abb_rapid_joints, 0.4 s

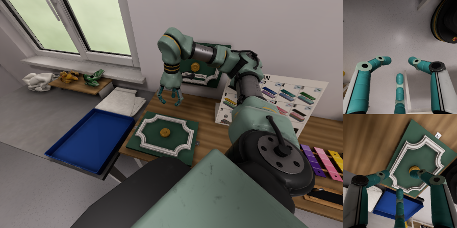R joints 91 62 -74 117 -130 132 64, 416 -318 183, 1 0 -100, -56 83 0, 52, tips 0 -34 146, 29 17 146, -29 17 147. L joints 90 61 -93 76 -122 104 -141, 524 482 71, 0 0 -100, -54 -84 0, 45, tips 0 30 147, 26 -15 146, -26 -15 146. Torso joints 307. Base. Head -39 47. Camera 88 -50 541, 52 -43 -73, -63 -78 0
T_ROB_R: MoveAbsJ [91.4,62.0,-73.8,117.4,-130.1,132.0,64.0], vmax, fine, tool0;
T_ROB_R: g_MoveTo 52.2;
T_ROB_R: Set_thumb [0.0,-34.4,146.3];
T_ROB_R: Set_index [29.4,16.9,146.3];
T_ROB_R: Set_middle [-29.4,16.9,146.5];
T_ROB_L: MoveAbsJ [89.5,61.1,-93.4,75.5,-121.9,103.9,-140.5], vmax, fine, tool0;
T_ROB_L: g_MoveTo 44.5;
T_ROB_L: Set_thumb [0.0,30.0,146.6];
T_ROB_L: Set_index [26.4,-15.0,146.4];
T_ROB_L: Set_middle [-26.4,-15.0,146.4];
Set_torso [307.1];
Set_base [0.0,0.0,0.0];
Set_head [-39.2,47.0];

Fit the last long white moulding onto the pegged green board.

T_ROB_R: MoveAbsJ [94.4,67.4,-69.7,128.7,-125.1,137.1,68.2], vmax, fine, tool0;
T_ROB_R: g_MoveTo 73.1;
T_ROB_R: Set_thumb [0.0,-45.0,146.4];
T_ROB_R: Set_index [38.8,22.4,146.3];
T_ROB_R: Set_middle [-38.7,22.6,146.5];
T_ROB_L: MoveAbsJ [89.5,61.0,-93.4,75.4,-121.9,103.9,-140.6], vmax, fine, tool0;
T_ROB_L: g_MoveTo 44.9;
T_ROB_L: Set_thumb [0.0,30.6,146.3];
T_ROB_L: Set_index [26.4,-14.9,146.4];
T_ROB_L: Set_middle [-26.7,-15.1,146.4];
Set_base [-0.1,0.0,0.0];
